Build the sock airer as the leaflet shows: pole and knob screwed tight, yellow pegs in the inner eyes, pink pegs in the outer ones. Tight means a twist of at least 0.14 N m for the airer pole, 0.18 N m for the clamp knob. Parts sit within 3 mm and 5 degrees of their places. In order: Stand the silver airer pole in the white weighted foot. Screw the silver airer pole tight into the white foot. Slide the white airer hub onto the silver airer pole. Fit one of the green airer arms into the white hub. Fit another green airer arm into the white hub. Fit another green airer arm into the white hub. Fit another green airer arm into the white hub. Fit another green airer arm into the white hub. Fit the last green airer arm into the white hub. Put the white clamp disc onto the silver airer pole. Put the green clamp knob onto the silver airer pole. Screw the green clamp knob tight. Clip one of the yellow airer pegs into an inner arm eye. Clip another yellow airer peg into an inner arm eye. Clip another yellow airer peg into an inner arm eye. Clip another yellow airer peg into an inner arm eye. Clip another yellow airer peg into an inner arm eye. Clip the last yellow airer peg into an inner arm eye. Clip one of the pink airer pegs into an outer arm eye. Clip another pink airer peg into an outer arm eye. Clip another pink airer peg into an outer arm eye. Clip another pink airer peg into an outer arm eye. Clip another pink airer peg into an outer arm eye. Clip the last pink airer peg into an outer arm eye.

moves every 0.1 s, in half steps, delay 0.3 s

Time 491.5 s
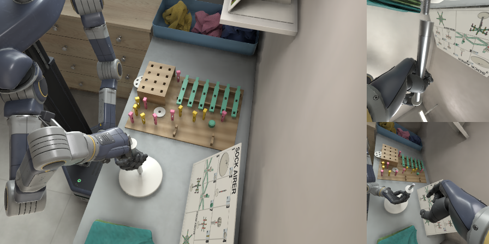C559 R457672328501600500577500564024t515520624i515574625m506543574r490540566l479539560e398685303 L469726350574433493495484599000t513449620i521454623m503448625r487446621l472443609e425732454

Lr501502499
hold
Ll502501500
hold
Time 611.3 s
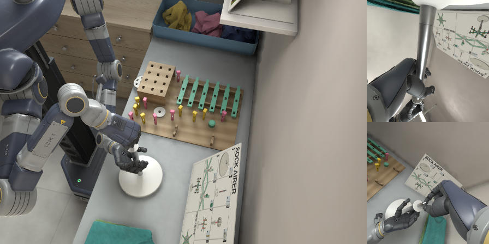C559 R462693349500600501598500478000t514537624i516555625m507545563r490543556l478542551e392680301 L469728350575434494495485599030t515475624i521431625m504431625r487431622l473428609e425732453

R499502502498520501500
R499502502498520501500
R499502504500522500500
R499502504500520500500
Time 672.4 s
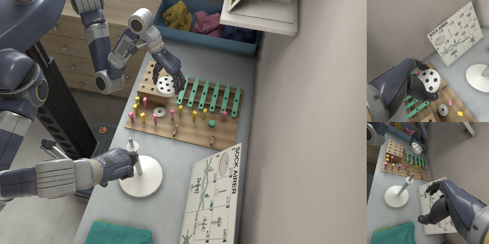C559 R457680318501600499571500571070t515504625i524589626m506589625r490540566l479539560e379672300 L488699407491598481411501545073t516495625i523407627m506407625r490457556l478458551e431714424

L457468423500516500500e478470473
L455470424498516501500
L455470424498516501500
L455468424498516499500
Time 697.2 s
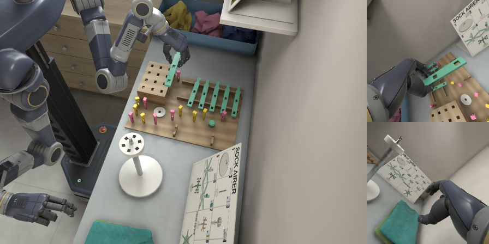C559 R414711298556581483582443500070t515504625i524589626m506589625r490540566l479539560e379734358 L495690428500600500403500525016t515469624i524438625m506438625r490457556l478458551e436702415

L471488406499498498500e438478487
L471488408499498498500e440470488
L471490406498498501500
L470492405498498499500
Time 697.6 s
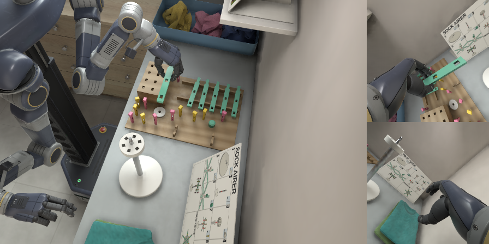C559 R414711298556581483582443500070t515504625i524589626m506589625r490540566l479539560e378734358 L489686407500600500403500523016t515469624i524438625m506438625r490457556l478458551e418695408

L470494405499498498500e476484495
L469496407e471472492
L468498405498500501500
L468500405
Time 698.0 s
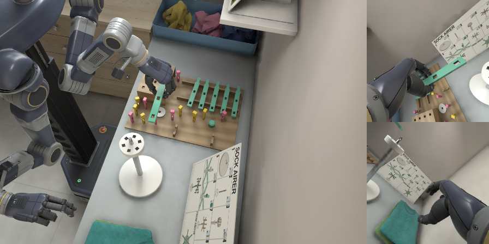C559 R414711298556581483582443500070t515504625i524589626m506589625r490540566l479539560e379734358 L483683385501600500402501521016t515469624i524438625m506438625r490457556l478458551e409690406

L469500407e495470491
L469500407
L469502409
L470504411
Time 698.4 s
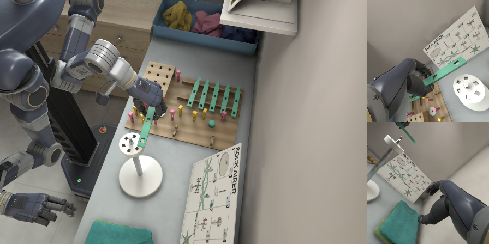C559 R414711298556581483582443500070t515504625i524589626m506589625r490540566l479539560e378734358 L476682364501600500402501521016t516469624i524438625m506438625r490457556l478458551e405684404

L467506410
L462508413e516446489
L457520438
L453534466
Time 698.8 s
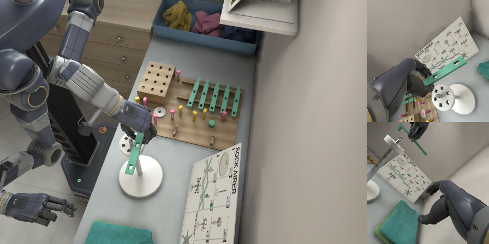C559 R414711298556581483582443500070t515504625i524589626m506589625r490540566l479539560e378734358 L469682343501600500402501521016t516469624i524438625m506438625r490457556l478458551e406676402

L462538490e493530504
L475532501
L490520503
hold
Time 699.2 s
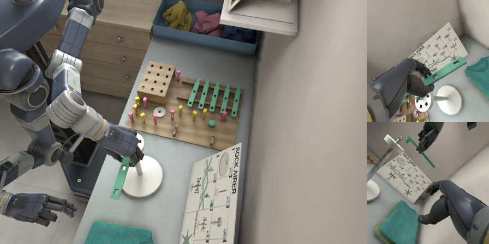C559 R414711298556581483582443500070t515504625i524589626m506589625r490540566l479539560e379734358 L460687329501600500402501520016t516469624i524438625m506438625r490457556l478458551e407670401

hold
hold
hold
L499500504
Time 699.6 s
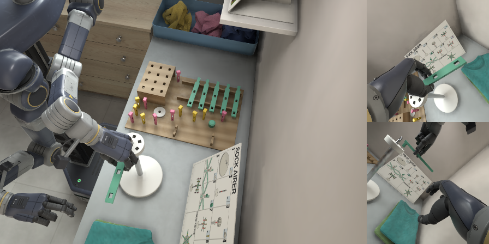C559 R414711298556581483582443500070t515504625i524589626m506589625r490540566l479539560e379734358 L457691328501600499402501521016t516469624i524438625m506438625r490457556l478458551e407674401

L502500506
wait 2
L499500502
hold
L499502502e506506500
L497504503500502500500
L497506505500504500500
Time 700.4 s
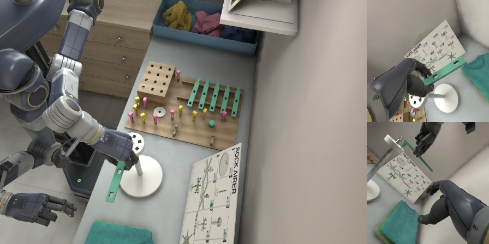C559 R414711298556581483582443500070t515504625i524589626m506589625r490540566l479539560e379734358 L457691329501600499402501521016t516469624i524438625m506438625r490457556l478458551e406674401

L495506504498504501500
L495508504
L495506504498504501500
L497506503
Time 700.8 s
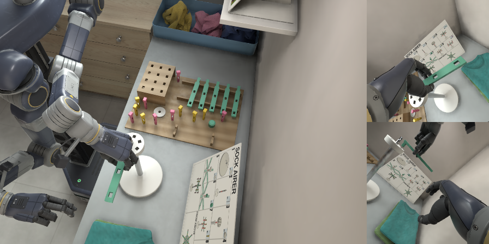C559 R414711298556581483582443500070t515504625i524589626m506589625r490540566l479539560e378734358 L457691329501600499402501522016t516469624i524438625m506438625r490457556l478458551e407676402

hold
hold
hold
L501502502
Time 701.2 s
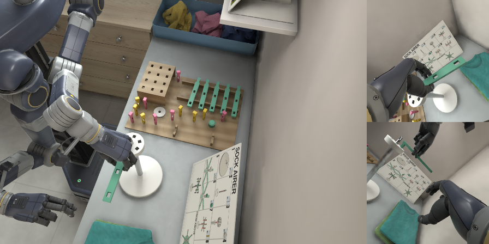C559 R414711298556581483582443500070t515504625i524589626m506589625r490540566l479539560e378734358 L456693329500600498403501524016t516469624i524438625m506438625r490457556l478458551e406678402

L501504502
hold
L501502502
hold
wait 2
